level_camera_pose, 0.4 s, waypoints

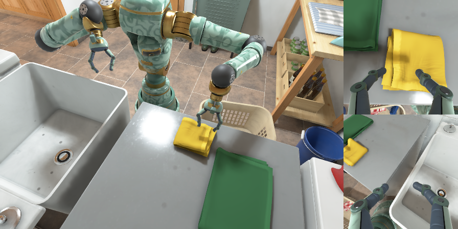R -214 375 490, 17 74 -65, -97 1 -25, 34, tips 0 -23 96, 0 22 97. L 126 496 351, -17 88 -44, -93 0 37, 41, tips 0 27 97, 0 -26 97. Camera 1405, 1 78 63, 100 -2 0
R446594372517574435403501475034t500500500i500500500 L532624338483588456407500537041t500500500i500500500

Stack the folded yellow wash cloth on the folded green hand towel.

R467603364525580445409500459034 L539622334482589457408500538041i500499500
